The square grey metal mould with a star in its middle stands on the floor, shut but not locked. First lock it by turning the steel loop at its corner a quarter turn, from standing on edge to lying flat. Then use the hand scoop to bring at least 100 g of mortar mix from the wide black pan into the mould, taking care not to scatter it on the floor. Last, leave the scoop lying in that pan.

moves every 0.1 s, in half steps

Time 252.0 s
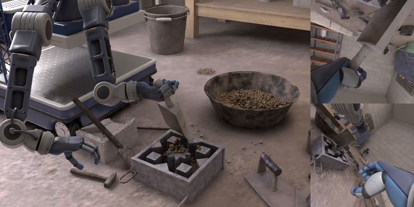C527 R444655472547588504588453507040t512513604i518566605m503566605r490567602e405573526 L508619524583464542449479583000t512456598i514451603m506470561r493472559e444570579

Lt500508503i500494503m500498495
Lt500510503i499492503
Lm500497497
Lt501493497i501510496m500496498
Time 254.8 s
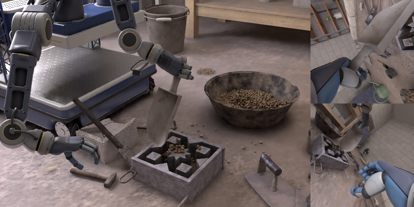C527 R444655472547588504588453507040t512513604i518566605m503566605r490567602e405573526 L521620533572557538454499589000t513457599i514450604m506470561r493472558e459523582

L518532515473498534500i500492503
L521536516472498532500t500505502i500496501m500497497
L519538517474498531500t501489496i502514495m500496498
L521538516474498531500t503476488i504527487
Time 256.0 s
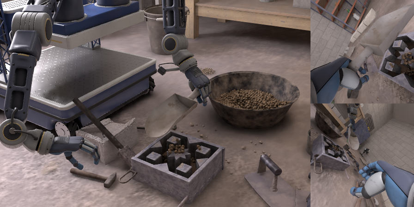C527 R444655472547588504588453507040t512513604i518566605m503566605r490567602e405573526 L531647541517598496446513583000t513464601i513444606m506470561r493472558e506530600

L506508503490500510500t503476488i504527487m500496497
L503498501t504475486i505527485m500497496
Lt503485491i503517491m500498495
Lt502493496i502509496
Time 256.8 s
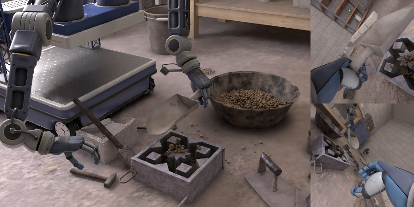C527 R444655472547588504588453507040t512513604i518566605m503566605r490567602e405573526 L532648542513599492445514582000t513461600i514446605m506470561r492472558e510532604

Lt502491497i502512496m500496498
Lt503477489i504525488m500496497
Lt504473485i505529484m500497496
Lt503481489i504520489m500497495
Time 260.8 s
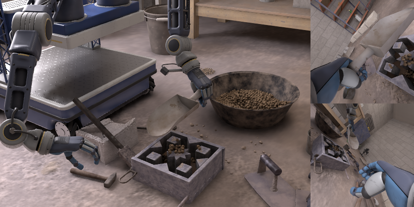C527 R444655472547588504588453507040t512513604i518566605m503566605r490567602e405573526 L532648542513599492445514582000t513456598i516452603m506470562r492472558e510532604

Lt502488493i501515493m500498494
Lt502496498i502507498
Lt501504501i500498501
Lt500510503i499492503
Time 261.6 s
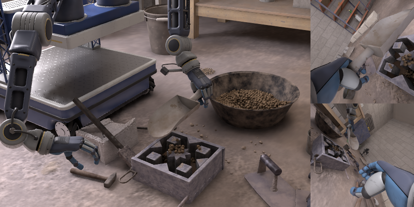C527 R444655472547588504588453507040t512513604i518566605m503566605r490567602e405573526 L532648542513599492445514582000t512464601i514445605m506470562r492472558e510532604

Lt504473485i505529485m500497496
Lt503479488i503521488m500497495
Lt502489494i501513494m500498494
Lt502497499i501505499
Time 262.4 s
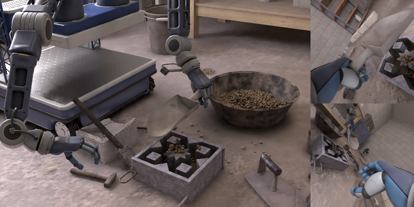C527 R444655472547588504588453507040t512513604i518566605m503566605r490567602e405573526 L532648542513599492445514582000t512464601i514444606m506470562r492472558e510532604

L520500544499492503500t502486494i502516493
L534502571499486503500t504474486i505528486
L543502588501480502500t504476486i504525487m500497496
L548502599502478503500t503485492i503517493m500498494
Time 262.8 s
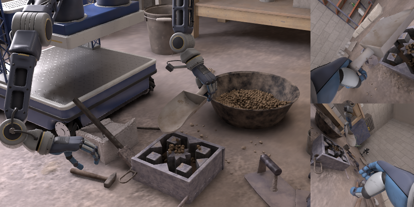C527 R444655472547588504588453507040t512513604i518566605m503566605r490567602e405573526 L539649555512599494437512577000t513456599i514451603m506469563r492472558e515531610

L548502599500478504500t501494496i502509497e545496559
L548504599500478504500t500502500i501501500
L544504597502478503500t500509503i500493503
L542502594502478503500
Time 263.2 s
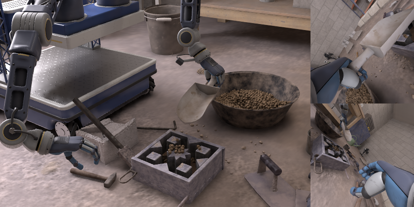C527 R444655472547588504588453507040t512513604i518566605m503566605r490567602e405573526 L548650577511599498425510566000t513460600i514448604m506470562r492472558e523529621

L544502593502478503500t500503502i500498501m500496497
L543502591501478502500t501487494i502515494
L540502590499478503500t503475486i504527486
L541502587499478503500t504476486i505526486m500497496
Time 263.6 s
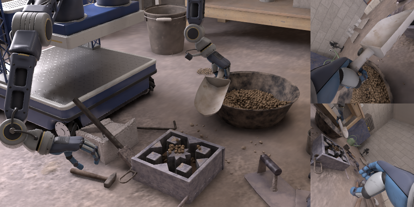C527 R444655472547588504588453507040t512513604i518566605m503566605r490567602e405573526 L557652596509600501415507553000t513457599i515451603m506470562r492472558e528528631

L541502585502478503500t503485492i503517492m500498494e522498554
L539502584502478503500t502494497i502509497
L539500584501478502500t500502500i501501500
L538500582501478502500t500510503i500492503
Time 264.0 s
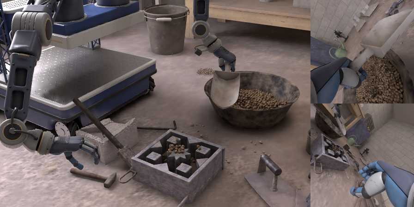C527 R444655472547588504588453507040t512513604i518566605m503566605r490567602e405573526 L566653615507600505408505538000t513458599i514450603m506470562r492472558e532528641

L538500579500478504500m500497495
L539500577500478504500t500503502i500498501m500496497
L540498574501478502500t501487494i502516494
L537500573501476502500t504474486i505528486
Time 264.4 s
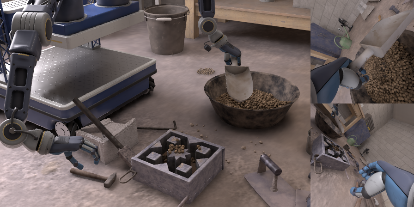C527 R444655472547588504588453507040t512513604i518566605m503566605r490567602e405573526 L574653631504600507403502522000t513461601i514447605m506470562r492472558e534528649

L538500570501478502500t504475486i505526486m499497496
L537500569501478502500t502485492i503517492m500498494
L537502564501478502500t501494497i502509497
L532516556499482503500t500502500i501501500
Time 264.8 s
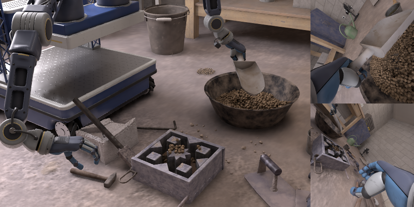C527 R444655472547588504588453507040t512513604i518566605m503566605r490567602e405573526 L582654646501600510400500506000t514456599i516450603m506470562r492472558e535529653

L527534542498486504500t499510503i498493503
L517558525494490506500m500497495
L510578510491492505500t499504501i499498500m500496497e514578524
L503592501491496505500t502487495i502516494e511592524
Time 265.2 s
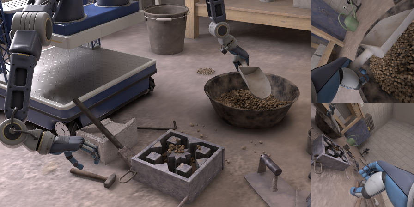C527 R444655472547588504588453507040t512513604i518566605m503566605r490567602e405573526 L586667652496600507400496498000t513464601i514444606m506470562r492472558e538541657

L500596496491498505500t504475487i505528486e505596520
L500586496490500503500t504476486i504526486m499497496e500586528
L501570497490500499500t502486492i503517492m500498494e497574534
L501552497492500498500t501494497i502509497
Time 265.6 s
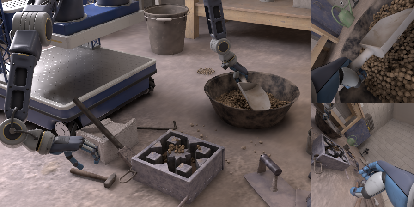C527 R444655472547588504588453507040t512513604i518566605m503566605r490567602e405573526 L586685651493600501400493497000t514455598i514451603m506470562r492472558e538560661

L499538498492500498500t500502500i501501500
L499520498t499510503i500493503
L500506500i499493502m500497495
Lt500498499i500504498m499496497
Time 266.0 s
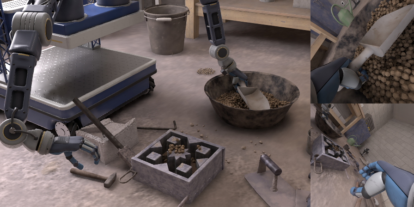C527 R444655472547588504588453507040t512513604i518566605m503566605r490567602e405573526 L586691651494600498400494497000t513463601i514445606m506470561r492472558e538566665

L499498498t502482491i503520491
Lt504474485i505527485
Lt503479488i504522488m500497496
hold
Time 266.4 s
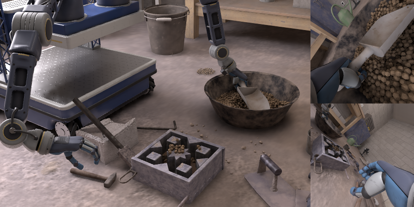C527 R444655472547588504588453507040t512513604i518566605m503566605r490567602e405573526 L586691651494600498400494497000t513455598i514451603m505470562r492472558e538567665

Lt504482490
hold
Lt504481489i505523488m500498495
hold
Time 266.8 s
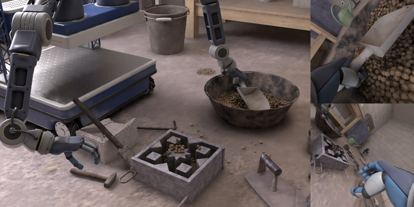C527 R444655472547588504588453507040t512513604i518566605m503566605r490567602e405573526 L586691651494600498400494497000t513455599i513451603m506470562r492472558e538567665

hold
Li505524487
Lt503481489
hold
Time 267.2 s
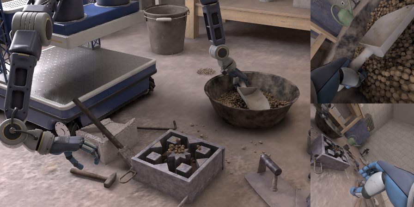C527 R444655472547588504588453507040t512513604i518566605m503566605r490567602e405573526 L586691651494600498400494497000t514455599i514450603m506470562r492472558e538567665

hold
Lt503483490i504522489m500499497r500498495
Lt503484491i503519492
Lt501498500i501507499m500498506r500498499
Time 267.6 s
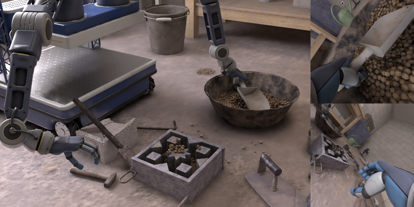C527 R444655472547588504588453507040t512513604i518566605m503566605r490567602e405573526 L586691651494600498400494497000t514455599i515450604m506470562r492472559e538567665

Lt499523507i500484504m498484530r499496517
Lt497546506i501467502m497462542r498475540
Lt497545503i501465499m497445535r496447540
Lt500533498i503477497m500455514r497444523
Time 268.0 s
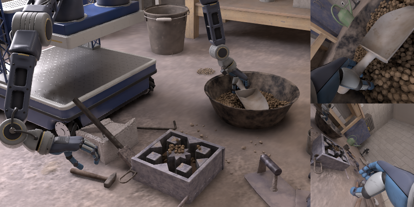C527 R444655472547588504588453507040t512513604i518566605m503566605r490567602e405573526 L586691651494600498400494497049t512491607i516422607m503436604r490449599e538566664

Lt501522495i502486496m501474501r500463504
Lt501516495m501485498r501483498
Lt500512496i500498499m500490498r501490497
Lm500493499r501492498
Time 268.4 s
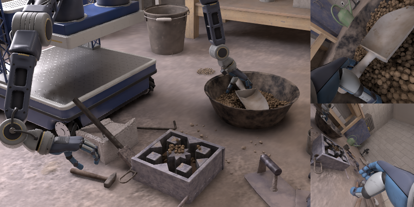C527 R444655472547588504588453507040t512513604i518566605m503566605r490567602e405573526 L586691651494600498400494497081t513514602i518411604m504408605r489410602e538566664

L500490500
L500472500t500499500m500499500r500501500
L500448500t500496502i500497499m500502500r499504501
L500428500t500495502m500505501
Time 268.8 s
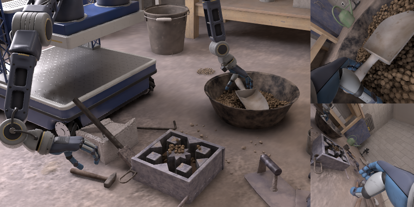C527 R444655472547588504588453507040t512513604i518566605m503566605r490567602e405573526 L586685651494600498400494497081t513516601i517414605m504405604r490408601e538561664

L498416501501500497500t500495502m500505501
L492416502500500493500
L481420504499500487500
L470426503500502479500
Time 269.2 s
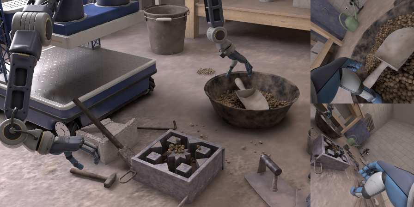C527 R444655472547588504588453507040t512513604i518566605m503566605r490567602e405573526 L584668651500600498400500497081t513511603i518411604m504410605r489409602e539544666

L461430504500504472500
L455436502502504467500e495464524
L453438506501504465500e496476521
L452438504501504465500
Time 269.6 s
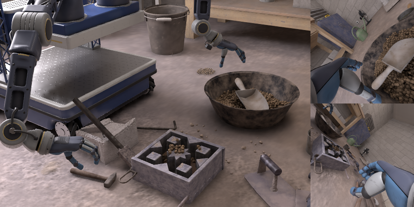C527 R444655472547588504588453507040t512513604i518566605m503566605r490567602e405573526 L576654652523597499403523500081t513511603i518411604m504410605r489409602e538535670

L455442505502504467500
L464454505500502472500
L477470504501502481500
L489486501
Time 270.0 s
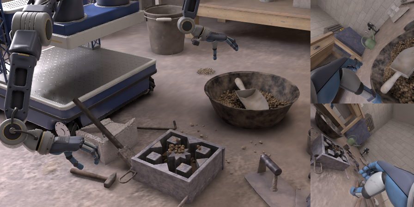C527 R444655472547588504588453507040t512513604i518566605m503566605r490567602e405573526 L569644653541591499409541503081t513511603i518411604m504410605r489409602e537533670

hold
hold
hold
hold
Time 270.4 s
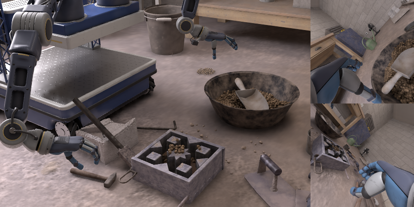C527 R444655472547588504588453507040t512513604i518566605m503566605r490567602e405573526 L568643653542591499409542503081t513511603i518411604m504410605r489409602e538533670

hold
hold
hold
hold
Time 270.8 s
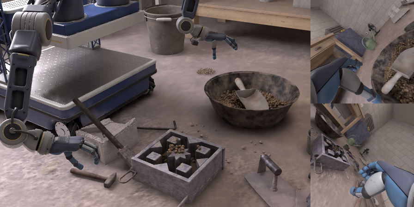C527 R444655472547588504588453507040t512513604i518566605m503566605r490567602e405573526 L568643653542591499409542503081t513511603i518411604m504410605r489409602e538533670

done
